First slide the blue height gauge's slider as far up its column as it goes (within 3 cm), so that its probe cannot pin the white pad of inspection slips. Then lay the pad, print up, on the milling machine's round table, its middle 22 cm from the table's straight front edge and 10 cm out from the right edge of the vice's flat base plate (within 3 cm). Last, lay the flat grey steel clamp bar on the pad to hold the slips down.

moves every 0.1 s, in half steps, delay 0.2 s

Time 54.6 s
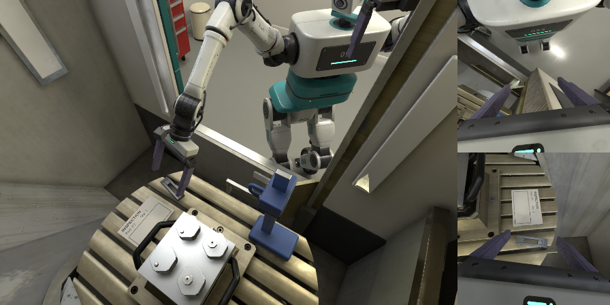C553 R445668347464587466431500572124e501570425 L601598411499600501598501518128e663566435

R500518498
R500538498500498500500e485516493
R500550500e477522493
R500550500e482524490
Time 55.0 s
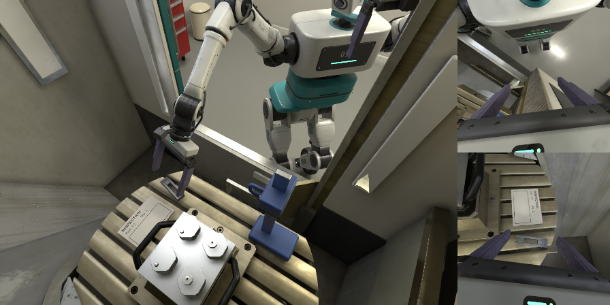C553 R445670347464587466431500572124e501570425 L601598412499600501598501518128e663566435

R500540498e488520489
R500528498e491514492
R500514500
hold
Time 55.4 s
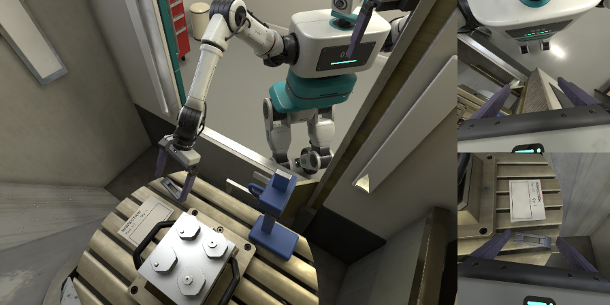C553 R445681347464587466430500572124e496576422 L601598411499600501598501518128e663566435

hold
R500500500500500500466
hold
hold
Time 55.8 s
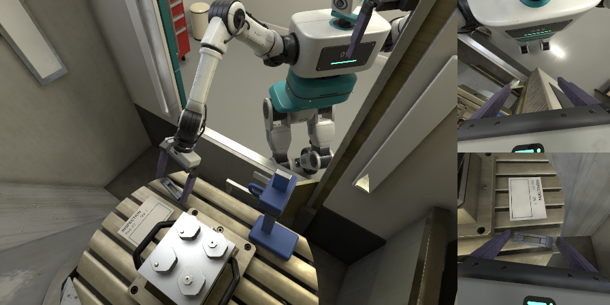C553 R445682347464587466430500572124e496576422 L601598411499600501598501518128e663566435

hold
hold
hold
R500490500
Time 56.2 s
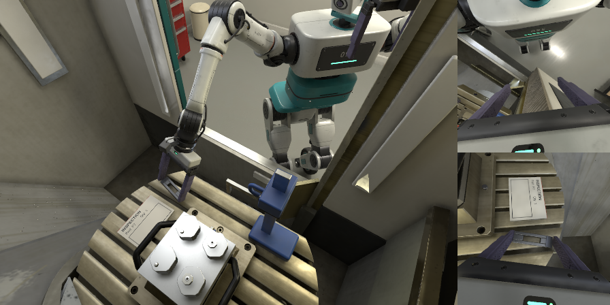C553 R445682347464587466430500572105e496576422 L601598411499600501598501518128e663566435

R500472500e492490521
R495454487500496500500e475496533
R481446465498490500500e457518532
R467458442498486500500e451544510
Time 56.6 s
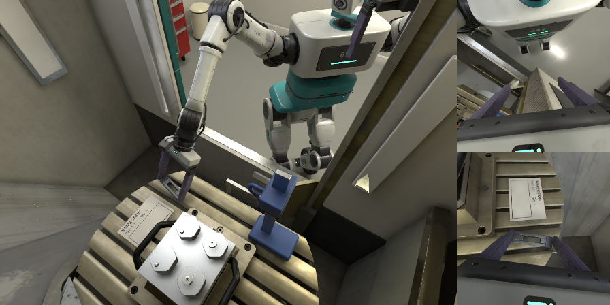C553 R445680347464587466430500572105e495575424 L601598411499600501598501518128e663566435

R458482420500482502500
R455500415500478502500
R455506421498478502500
R461508431496480501500
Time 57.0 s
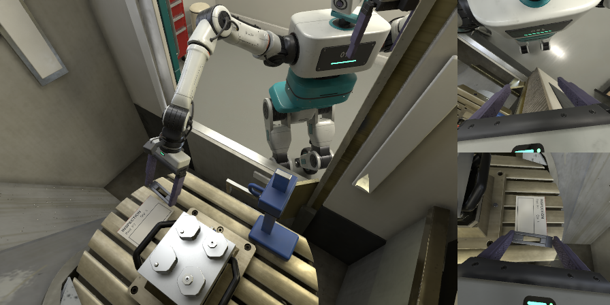C553 R438672333469587463422499563105e484589423 L601598411499600501598501518128e663566435

R470522447
R479534463
R490530478
R496520489
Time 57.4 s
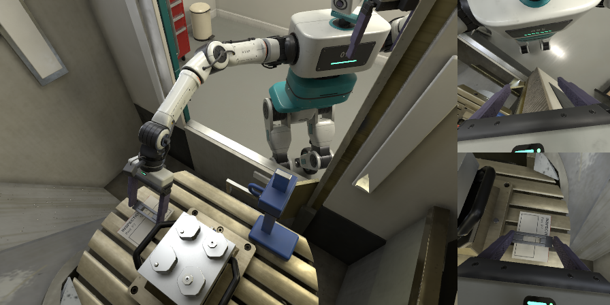C553 R431675321474587459416500554105e484603414 L601598411499600501598501518128e663566435

R499508496
hold
hold
R500502500500500500523
